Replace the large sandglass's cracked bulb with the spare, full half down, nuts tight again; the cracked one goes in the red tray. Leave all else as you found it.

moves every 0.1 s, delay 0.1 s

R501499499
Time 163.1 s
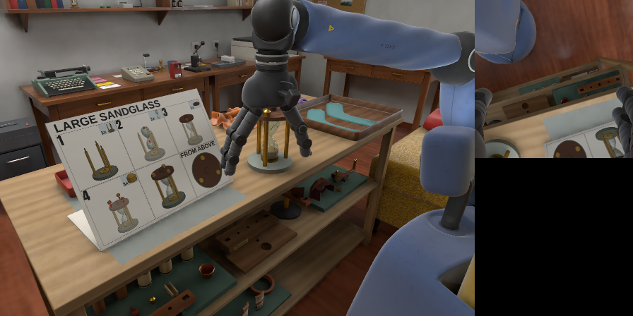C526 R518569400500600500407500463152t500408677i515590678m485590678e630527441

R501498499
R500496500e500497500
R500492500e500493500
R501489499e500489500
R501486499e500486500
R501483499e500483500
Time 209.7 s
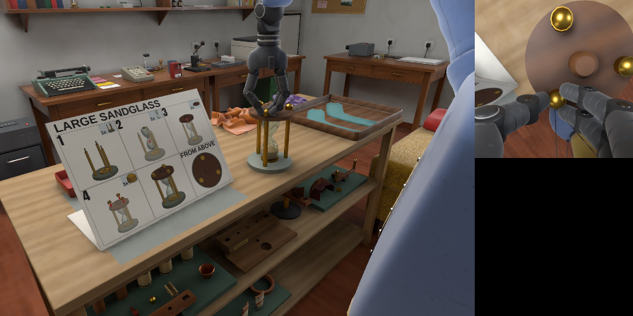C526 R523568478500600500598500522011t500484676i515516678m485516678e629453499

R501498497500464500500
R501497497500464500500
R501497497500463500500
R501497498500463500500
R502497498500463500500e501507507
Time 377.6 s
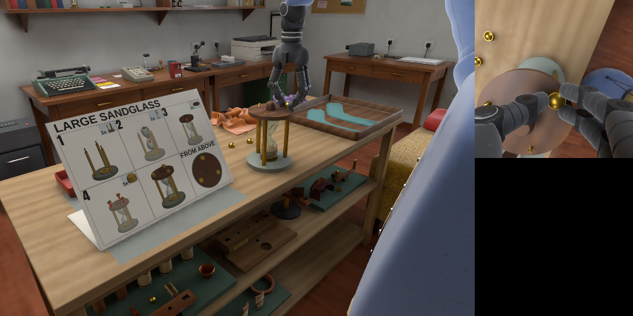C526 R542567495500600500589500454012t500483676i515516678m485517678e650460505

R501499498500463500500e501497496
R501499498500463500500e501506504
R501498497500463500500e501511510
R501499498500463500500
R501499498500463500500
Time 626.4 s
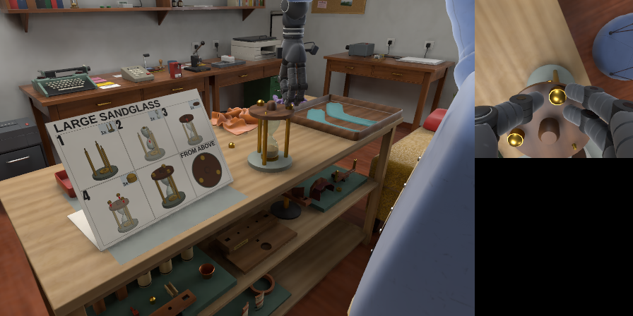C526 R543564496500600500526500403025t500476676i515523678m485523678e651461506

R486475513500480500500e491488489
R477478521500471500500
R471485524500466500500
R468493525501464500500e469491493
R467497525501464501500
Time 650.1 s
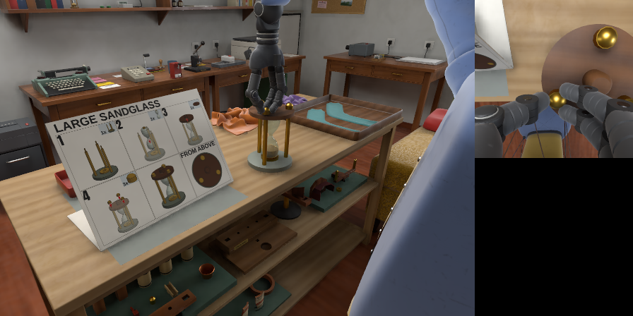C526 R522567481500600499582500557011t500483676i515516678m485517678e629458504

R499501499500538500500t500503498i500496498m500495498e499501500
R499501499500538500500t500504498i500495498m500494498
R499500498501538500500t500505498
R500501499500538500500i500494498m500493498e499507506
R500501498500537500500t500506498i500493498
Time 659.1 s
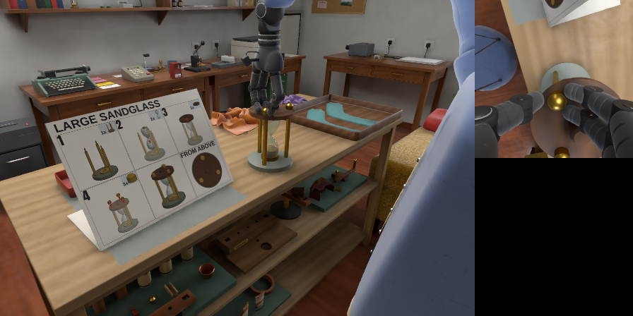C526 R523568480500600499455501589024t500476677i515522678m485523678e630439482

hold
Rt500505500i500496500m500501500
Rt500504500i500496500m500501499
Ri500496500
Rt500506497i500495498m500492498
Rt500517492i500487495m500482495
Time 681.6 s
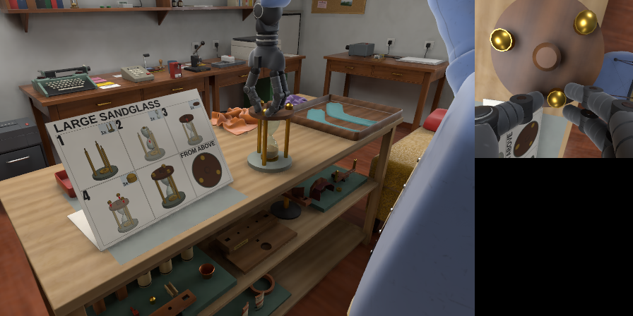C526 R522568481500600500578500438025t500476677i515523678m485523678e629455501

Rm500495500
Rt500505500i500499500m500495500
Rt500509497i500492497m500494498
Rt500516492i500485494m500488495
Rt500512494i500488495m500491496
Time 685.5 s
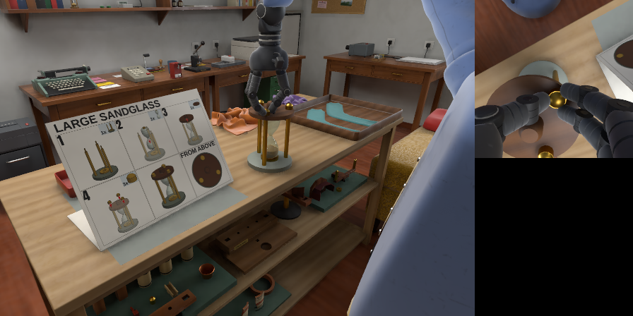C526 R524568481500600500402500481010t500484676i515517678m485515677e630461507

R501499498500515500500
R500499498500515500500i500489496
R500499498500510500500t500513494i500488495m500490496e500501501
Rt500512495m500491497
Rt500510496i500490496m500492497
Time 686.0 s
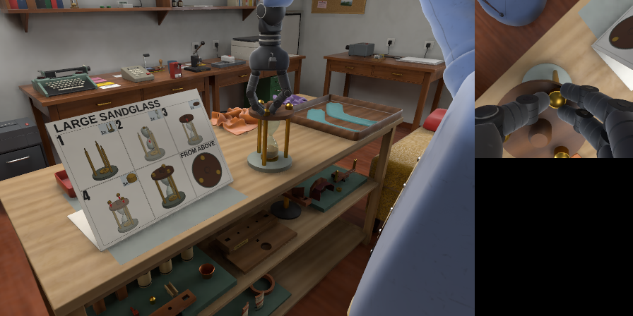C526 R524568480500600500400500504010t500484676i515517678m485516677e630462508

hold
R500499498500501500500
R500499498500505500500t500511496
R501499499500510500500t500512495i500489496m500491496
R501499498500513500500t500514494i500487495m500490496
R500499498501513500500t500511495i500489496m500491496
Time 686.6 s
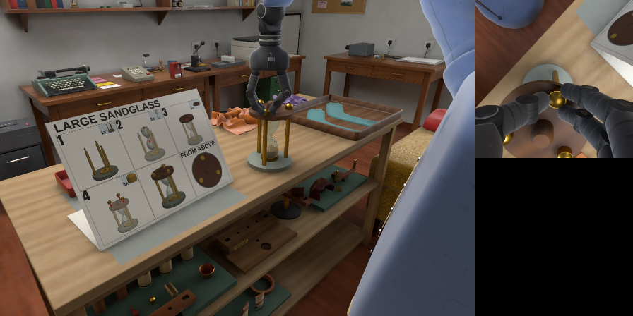C526 R524568480500600500401500511011t500484676i515517678m485516677e630462508

R500498498501513500500t500513494i500487495m500489496
R500498498500513500500t500513495i500488496m500490497
R500499499500509500500t500511496i500489496m500491497e502502501
Rt500512495i500488496m500490496
Rt500514494i500487495m500490496
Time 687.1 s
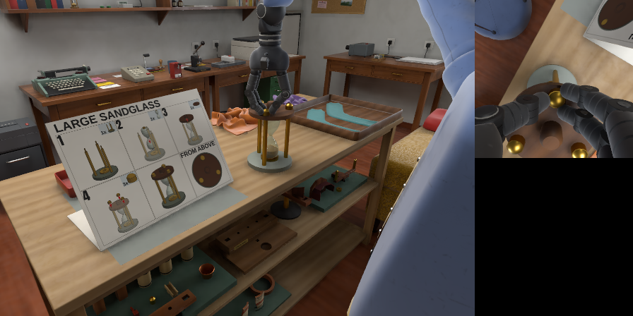C526 R524568480500600500406500533010t500484676i515517678m485515677e629463509

Rt500515493m500488495
Ri500486494
R500499498500505500500
R500499498500510500500
R500499498500513500500t500516493
R500499498500514500500
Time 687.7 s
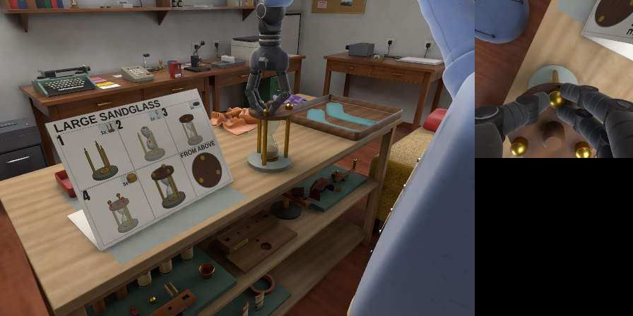C526 R524568480500600500408500540010t500484676i515517678m485515677e629464509

R500499498500514500500
R500499498500512500500e500501502
R500499498500508500500
hold
hold
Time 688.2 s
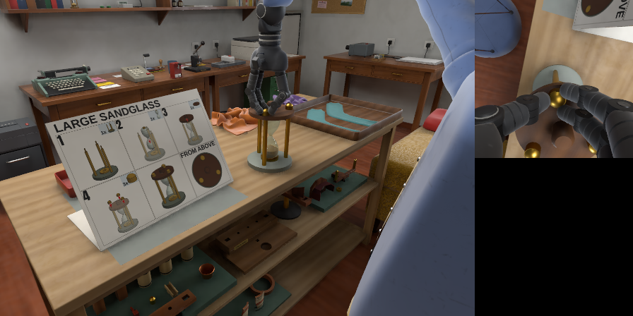C526 R524568480500600500419501559010t500484676i515517678m485515677e629464510

R500498499t500513495i500489496m500490496e502498497
R500497499t500505498i500496498m500496498e503493494
R500496499t500499500i500501500m500501500e503492493
R500496498t500498500i500502500m500502500e503492493
R500496498t500497500i500503500m500503500
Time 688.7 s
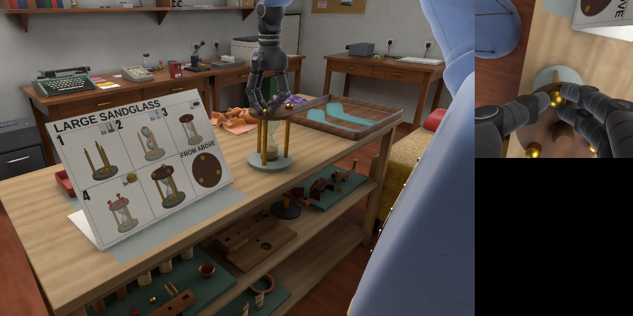C526 R524568480501600499419501559012t500483676i515518678m485516677e629461507

R500496499501498500500t500496500i500504500m500504500
R500497499500487500500
R500497499500475500500t500497500m500503500e503497498
R500498499500468500500t500497500m500502500
R500498499500467500500i500501500m500502500e502496496
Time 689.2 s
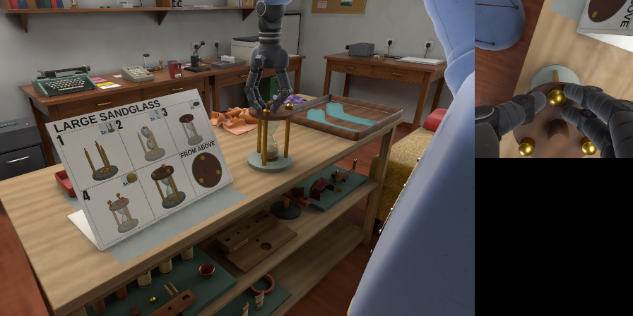C526 R524566480500600500410501543021t500478676i515522678m485521678e630459505

R500499499500468500500
R500499499500468500500e501502502
R500499499500467500500
R500500500500469500500
R500501499501481500500
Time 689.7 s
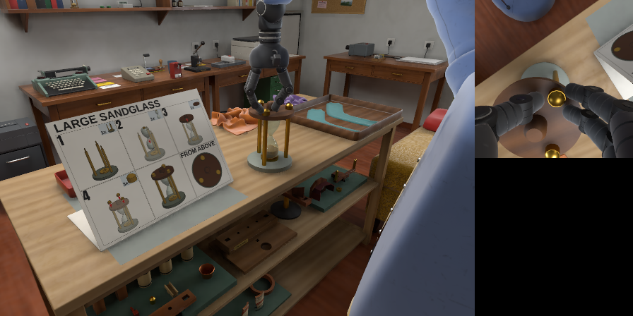C526 R524566480500600500402500483024t500476676i515523678m485523678e631458504

R500502498
R500502498
R500502498
R500501499
R500500499
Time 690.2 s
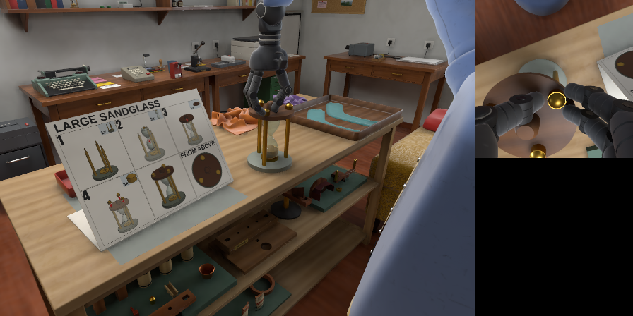C526 R524568480500600501406501466024t500476676i515523678m485523678e630458504

hold
hold
R500499498t500503500i500496500m500497500
Ri500495500m500496500
Rt500503500
Rt500503500i500495500m500496500
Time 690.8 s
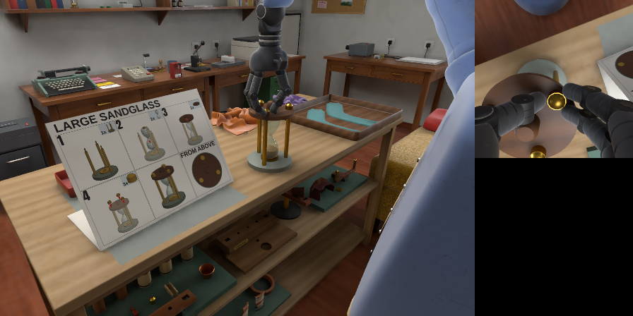C526 R524568480500600501406501467019t500479676i515519678m485520678e630458504

Rt500503501i500499500m500496500
Rt500503501i500501500m500501500
R500500499t500499500i500499499m500499500
Rt500509496i500490497m500491497
Rt500518491i500483493m500483493
Rt500527486i500477490m500477490
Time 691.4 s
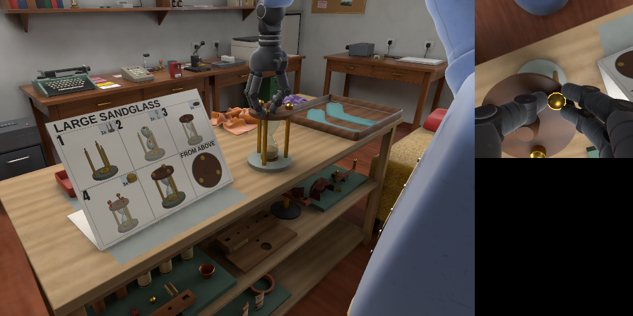C526 R524568480500600501406501467014t500482676i515517678m485518678e630458504

Rt500525487i500480491m500480491
Rt500519491i500485494m500484494
Rt500518492m500485494
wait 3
R500499498500501500500
R500499498500507500500
R501499498500513500500
R501499498500516501500
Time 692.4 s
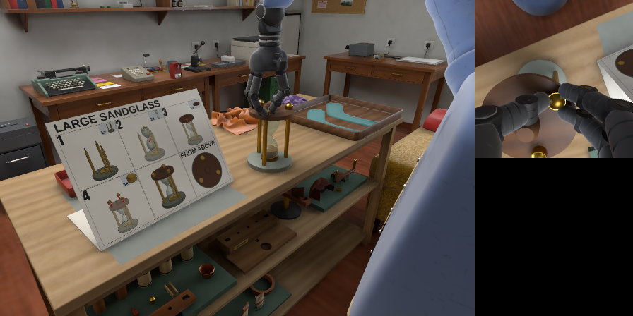C526 R524568480501600500404501471010t500483675i515515677m485516677e630458504

R501500498500517501500t500521491i500484494m500482493e502504504
R501500498500518500500t500523489i500482493m500480492
R500500498500517500500t500523488i500480491m500479491
R499501498500510500500t500521489i500482491m500480491
R500501499500504500500t500517492i500483492
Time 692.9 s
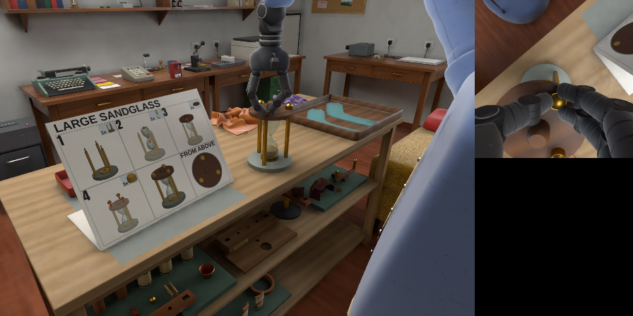C526 R524568480500600500400500501004t500488673i515513677m485516677e630460506

Rt500513494i500486493m500482492
Rt500509496i500488494m500485494
Rt500506498i500491496m500488495
Rt500502500i500494497m500491497
hold
hold
Rt500504499
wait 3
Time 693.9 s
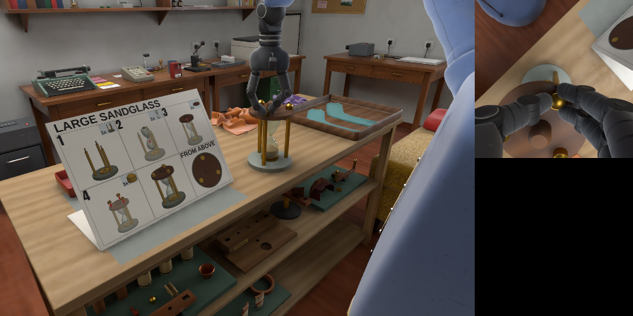C526 R524568480500600500400500504006t500487674i515513677m485517678e630460506

hold
R500502498
R500501498t500502499i500497498m500494498
R500499498t500501500i500499500m500499500
R500498498t500499500i500501500m500501500
R500497498t500497500i500503500m500503500
R500497498t500496500i500504500m500504500
R500497498t500496500i500505500
R500497498500496500500i500504500
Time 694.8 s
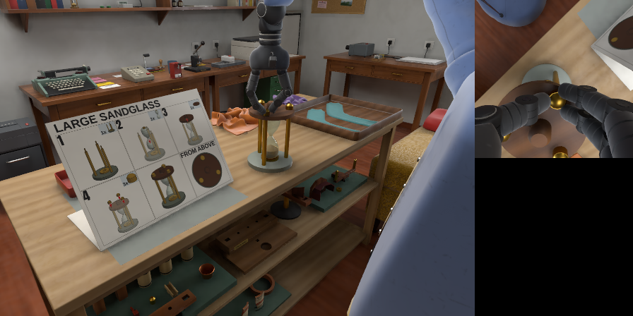C526 R524567480500600500400500504012t500484674i515515677m485520678e630460506

R500497499500489500500t500496502i500505501e501497497
R500497499500484500500t500496502i500504501m500501500
R500497499501482500500t500496502i500504501
R500499499501485500500t500497501
R500502499500492500500
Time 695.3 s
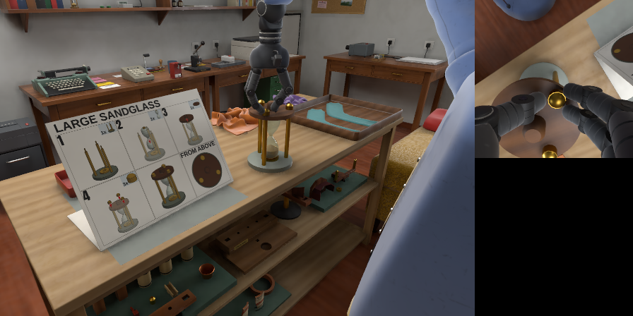C526 R524566480500600500401500483021t500478676i515521678m485522678e631458504

R500503499
R500503499t500499500
hold
R500500498
R500500498
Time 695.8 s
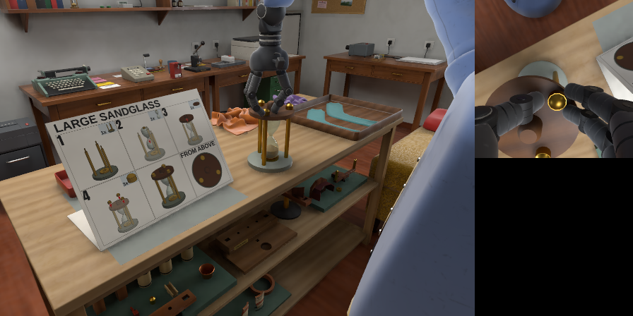C526 R524568480500600500403500477024t500476676i515523678m485523678e630459505

hold
Rm500501500
Rt500499501
hold
Rt500504500i500495500m500496500
hold
Rt500505500i500495500m500495500
Rt500504500i500496500m500501500
Rt500503499i500497499m500496499
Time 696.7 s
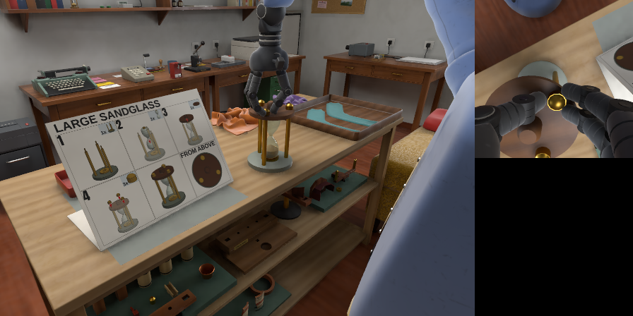C526 R524568480500600500403500477018t500480676i515518678m485521678e630459505

Rt500514494i500489496m500487496
Rt500523488i500482492m500479492
hold
Ri500483493
Rt500517492i500487495m500484494
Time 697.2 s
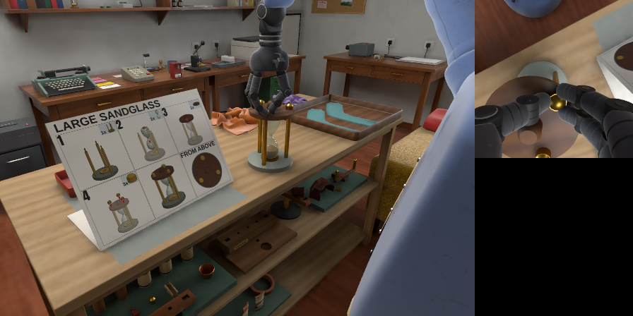C526 R524568480500600500403500477007t500485674i515512676m485517677e630459505

R499499499
R499499499500503499500t500519492i500487494m500483493
R499499499500509499500i500487494
R499499498500513500500e500501501
R500500498501515500500t500520490i500487494m500481492
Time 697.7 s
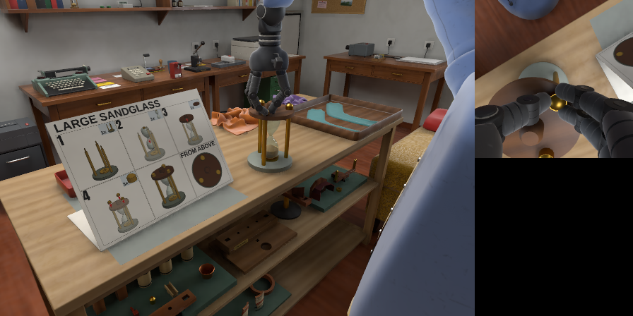C526 R524568480500600500401500485006t500485675i515511676m485517677e630460505

R500500498501516500500t500523488i500485493m500478491
R499500498500517500500t500524487i500484492m500475489
R500500499500514500500i500492496m500474488
R500500499i500494498m500473488
Rt500521489i500496499
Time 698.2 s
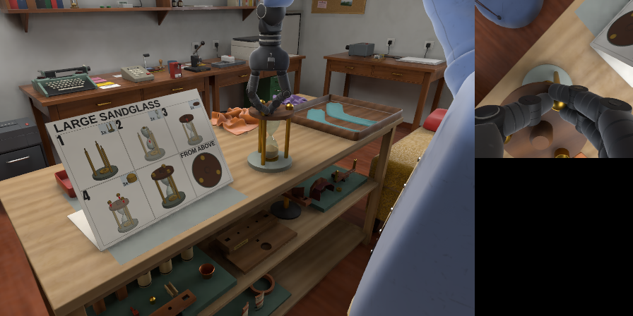C526 R524568480500600500400500510000t500488673i515503673m485519678e630460506

Rt500519491i500497499
Rt500514494i500499499m500474488
Ri500498499m500473488
Rt500512495i500500501m500474488
Rt500508497i500503502m500477490
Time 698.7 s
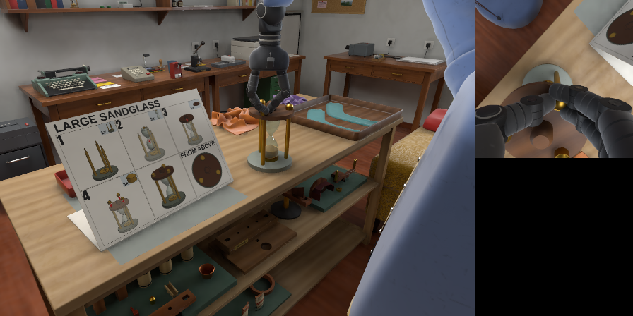C526 R524568480500600500401500510000t500491672i515503674m485519678e630460506

Rt500505499i500506503m500480492
Rt500501500i500509503m500482493
Rt500498502i500512505m500486495
Rt500496502m500490496
Ri500510504m500491497
R501501498t500499500i500504501m500496498
R500500498t500501499i500499499m500501500
R500499499t500500499i500500499m500502500
R500497499t500498499i500502500m500503500
R501496498t500497500i500504500m500504500
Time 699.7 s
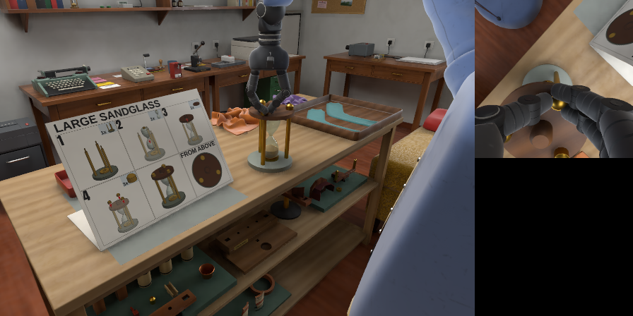C526 R524568480500600500401500511004t500487674i515506674m485521679e630460506

R500495498t500493501i500513502m500505500
R500495499500496500500t500492502i500514503m500503500
R500495499500491500500t500493502i500512503m500499499e502497497
R500496499500486500500t500495502
R500497499500483500500i500503501
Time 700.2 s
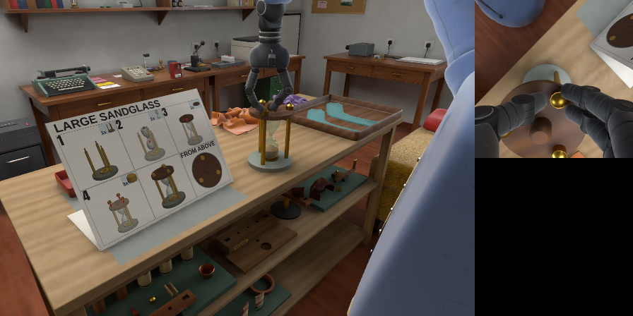C526 R524566480500600500400500504021t500479675i515519677m485525678e630459505

R500498499500483500500i500502501m500499500
R500499499500485500500
R500499499500490500500e500498498
hold
R500498498501499500500
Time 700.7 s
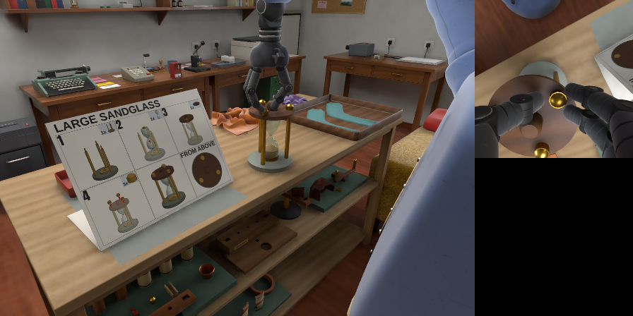C526 R524565480500600500403500477024t500476676i515523678m485523678e631458504

hold
R500499499500500500500
R499499500500501500500
R498500501500503500500
R498501501500505500500
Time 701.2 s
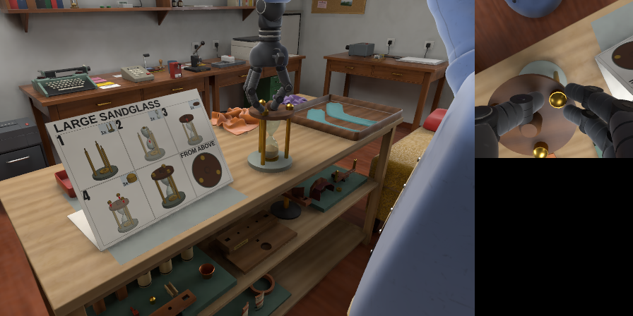C526 R524565480500600500403500477024t500476676i515523678m485523678e631457503

R499503499500505500500
R500504498500503500500
R500504498
R500502499
R500501499
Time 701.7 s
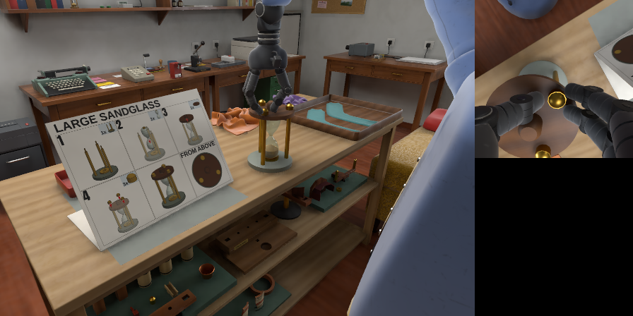C526 R523567481500600500401500483024t500476676i515523678m485523678e630459505

hold
hold
Rt500501500i500498500m500499500
Rt500505500i500495500m500495500
Ri500495500
Rt500505500i500495500m500495500
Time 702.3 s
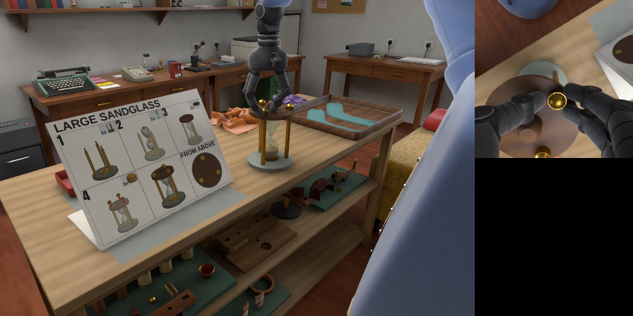C526 R523568481500600500401500483019t500479676i515520678m485521678e630459505

Rt500501500i500499500m500499500
Rt500506498i500494498m500495498
Rt500513494i500489495m500489496
Rt500517492i500486494m500486494
Rm500488495
Rt500517493i500485494m500486495
Rt500518492i500484494m500485495
Ri500483494
Ri500484494m500486495
hold
Rt500526487i500477490m500479491
R500499498t500527486i500476489m500478490
R500499498500504500500t500528485m500477490
R500500498500509500500i500476489
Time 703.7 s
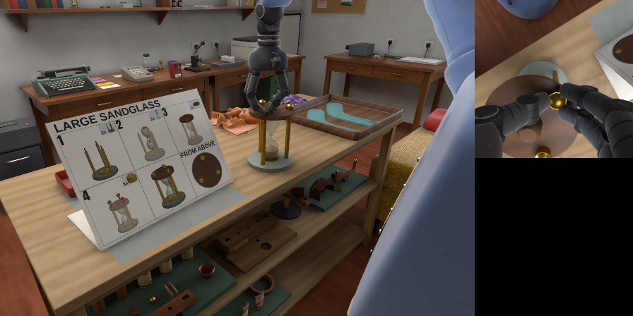C526 R523568481500600500401500483009t500485675i515516678m485516677e630459505

R500501498500512500500t500526487
R500501498500512500500t500521490i500479491m500481492
R500501498500512500500t500518492i500482492m500483493e500503502
R500502498500513500500t500514494i500486494m500486494
R501502498500510500500t500511496i500490496m500489496
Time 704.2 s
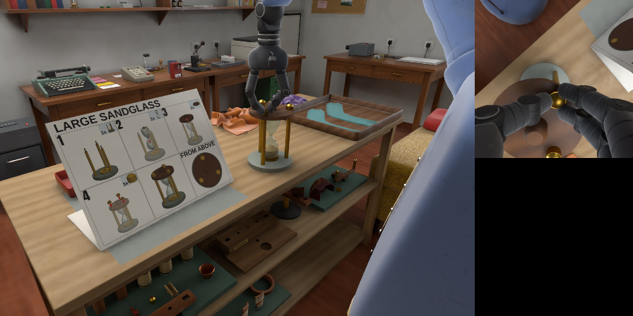C526 R523568481500600500400500503006t500486674i515514677m485516677e630460506

Rt500507498i500494498m500492497
Rt500503499i500497499m500494498
Rt500500501i500500501m500497499
Rt500499500m500497499
R501502499i500499500m500498500
R501500499t500501500i500499500m500499500
R501499499t500499500i500501499m500501500
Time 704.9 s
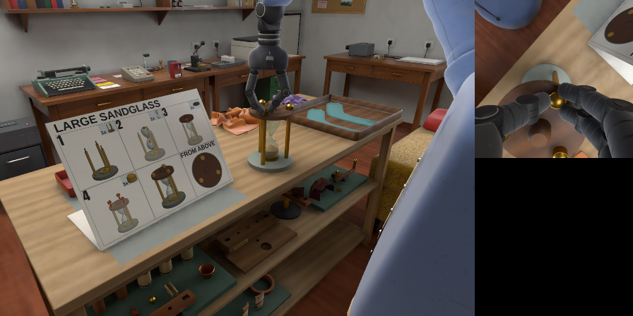C526 R523567481500600500401500511009t500485675i515514678m485518678e630460506

R501499499t500498500i500503500m500502500
R500497499t500496500i500504500m500504500
R500495498t500493500i500507500m500505499
R500492498t500494501i500508500m500505500
R500488498t500495501i500505500m500502500
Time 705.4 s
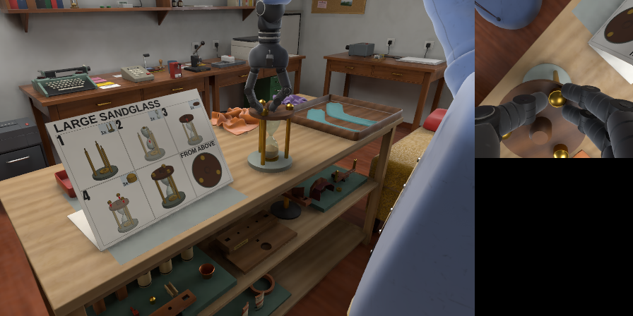C526 R524566481500600500401500511019t500479675i515520677m485522677e630460506

R500483498t500497501i500502501
R500480498e503491492
R500485498
R500493498
hold
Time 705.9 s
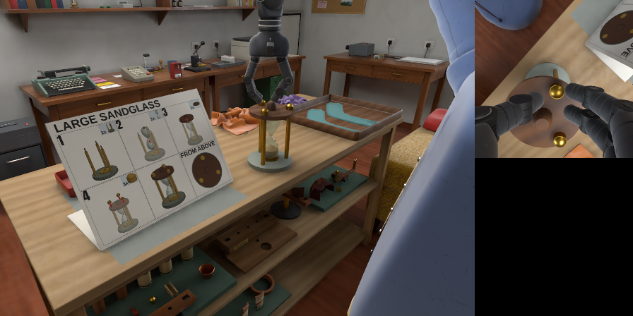C526 R524559480500600500401500511026t500476676i515523678m485524678e632456502

hold
R503482498500498500500t500497501i500502500m500502501
R508466497500496500500t500489501i500511500m500510501
R515461496501493500500t500481500i500519500m500518500e520485484
R522466497501489499500t500476500i500525500m500524500
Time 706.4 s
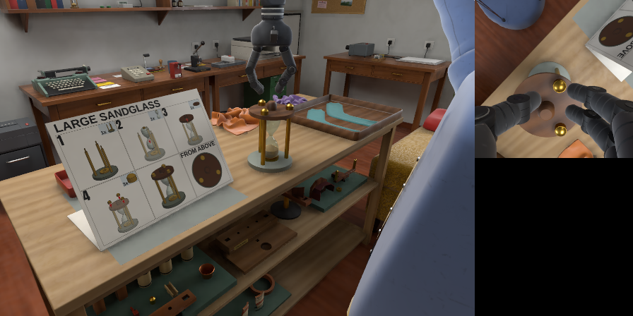C526 R526550480500600500400500507037t500469677i515529678m485529679e635454500

R528472497500486499500t500477500i500523500m500523500
R533477498500485499500t500485500
R537483499500484499500e538497492
R538486499500483499500m500503499
R536490498500484499500
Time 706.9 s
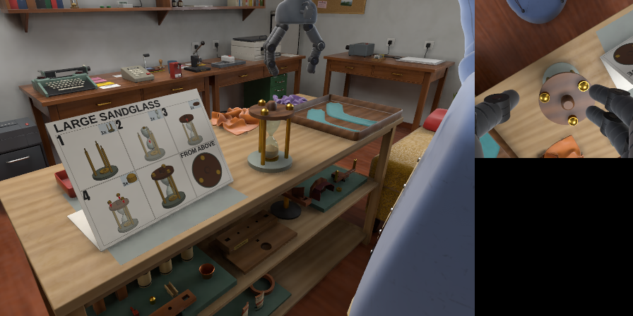C526 R543538480499600500402500480089t500444677i515555678m485554679e652449494

R531494498500486499500
R525497499500488499500
R520498499500491499500e519503497
R516499498500493499500
R512499497500495499500
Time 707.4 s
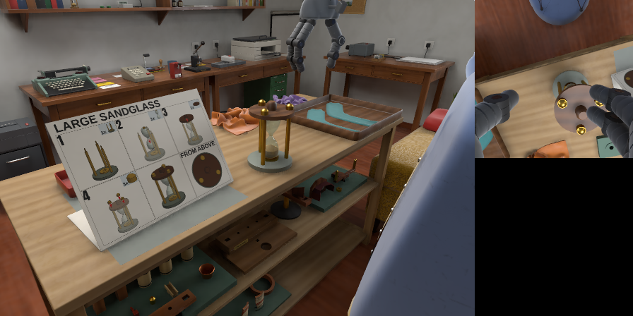C526 R557536480500600500409500458090t500443677i515555678m485555678e667451492

R506499498
hold
hold
hold
hold
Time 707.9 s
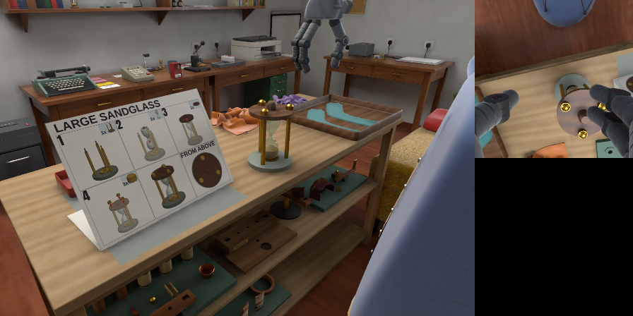C526 R560536480500600500410500456090t500443677i515555678m485555678e670452492

hold
hold
hold
hold
hold
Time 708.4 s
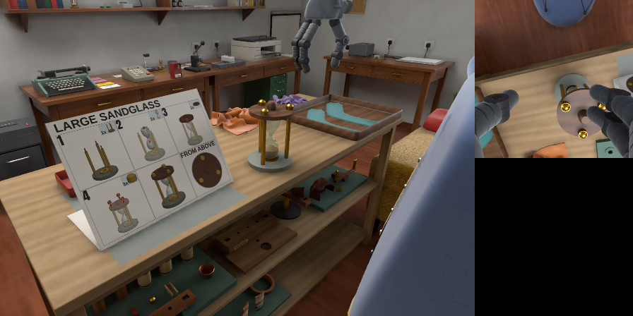C526 R560536480500600500410500456090t500443677i515555678m485555678e670452492

hold
hold
hold
hold
hold
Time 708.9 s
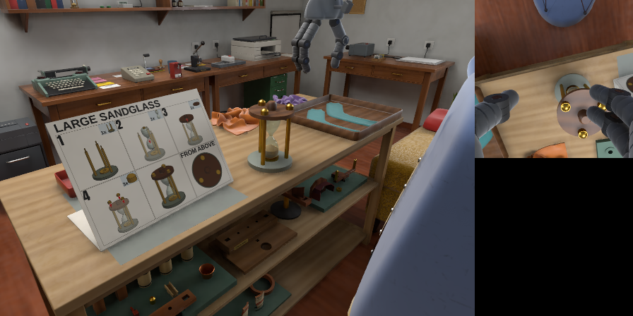C526 R560536480500600500410500456090t500443677i515555678m485555678e670452492

done
